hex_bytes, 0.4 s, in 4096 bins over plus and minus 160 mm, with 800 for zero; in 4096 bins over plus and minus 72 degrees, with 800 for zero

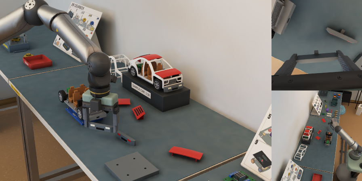R -117 607 1108, 0 100 0, 94 0 -35, 97. Base. Camera 671, 0 39 92, 100 0 0

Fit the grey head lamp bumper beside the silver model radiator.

9FA74E7817F6800466362800800800
